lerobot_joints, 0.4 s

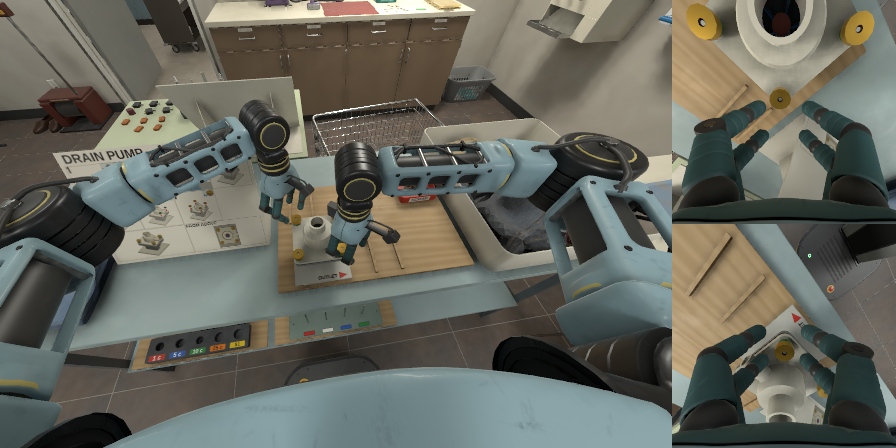R joints 87 37 -91 121 86 -89 -55, 370 -81 136, 0 0 -100, -76 65 0, 35, tips 19 -26 131, 19 25 131, -19 26 131, -19 -26 131. L joints 81 22 -80 87 81 -95 20, 496 55 146, 0 0 -100, -72 69 0, 36, tips 19 26 131, 19 -27 131, -19 -25 131, -19 26 131. Torso joints 712. Base. Head -9 54. Camera 126 -12 582, 57 -9 -82, -15 -99 0
{"right_j1.pos": 86.7, "right_j2.pos": 37.1, "right_j3.pos": -91.1, "right_j4.pos": 121.0, "right_j5.pos": 85.7, "right_j6.pos": -88.8, "right_j7.pos": -55.3, "right_grip.pos": 32, "right_thumb_x.pos": 18.7, "right_thumb_y.pos": -26.0, "right_thumb_z.pos": 131.0, "right_index_x.pos": 18.6, "right_index_y.pos": 25.5, "right_index_z.pos": 130.7, "right_middle_x.pos": -18.6, "right_middle_y.pos": 26.2, "right_middle_z.pos": 131.2, "right_ring_x.pos": -18.6, "right_ring_y.pos": -25.8, "right_ring_z.pos": 130.9, "left_j1.pos": 80.8, "left_j2.pos": 22.1, "left_j3.pos": -80.4, "left_j4.pos": 86.6, "left_j5.pos": 81.0, "left_j6.pos": -95.5, "left_j7.pos": 19.6, "left_grip.pos": 33, "left_thumb_x.pos": 18.6, "left_thumb_y.pos": 26.1, "left_thumb_z.pos": 130.8, "left_index_x.pos": 18.6, "left_index_y.pos": -26.5, "left_index_z.pos": 131.2, "left_middle_x.pos": -18.6, "left_middle_y.pos": -25.4, "left_middle_z.pos": 130.8, "left_ring_x.pos": -18.6, "left_ring_y.pos": 25.6, "left_ring_z.pos": 130.9, "t1.pos": 712.3, "forward.pos": 0.0, "left.pos": 0.0, "turn_left.pos": 0.0, "pan.pos": -8.7, "tilt.pos": 54.5}

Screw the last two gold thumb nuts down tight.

{"right_j1.pos": 92.5, "right_j2.pos": 43.0, "right_j3.pos": -84.1, "right_j4.pos": 123.8, "right_j5.pos": 95.3, "right_j6.pos": -95.3, "right_j7.pos": -51.5, "right_grip.pos": 32, "right_thumb_x.pos": 18.7, "right_thumb_y.pos": -26.2, "right_thumb_z.pos": 131.0, "right_index_x.pos": 18.6, "right_index_y.pos": 25.8, "right_index_z.pos": 130.8, "right_middle_x.pos": -18.6, "right_middle_y.pos": 26.2, "right_middle_z.pos": 130.9, "right_ring_x.pos": -18.6, "right_ring_y.pos": -26.4, "right_ring_z.pos": 131.1, "left_j1.pos": 86.2, "left_j2.pos": 34.5, "left_j3.pos": -75.4, "left_j4.pos": 107.3, "left_j5.pos": 90.6, "left_j6.pos": -102.9, "left_j7.pos": -7.0, "left_grip.pos": 32, "left_thumb_x.pos": 18.6, "left_thumb_y.pos": 25.8, "left_thumb_z.pos": 130.8, "left_index_x.pos": 18.6, "left_index_y.pos": -26.2, "left_index_z.pos": 131.1, "left_middle_x.pos": -18.6, "left_middle_y.pos": -25.2, "left_middle_z.pos": 130.4, "left_ring_x.pos": -18.6, "left_ring_y.pos": 26.0, "left_ring_z.pos": 131.5, "t1.pos": 712.4, "forward.pos": 0.0, "left.pos": 0.0, "turn_left.pos": 0.0, "pan.pos": -8.7, "tilt.pos": 54.5}
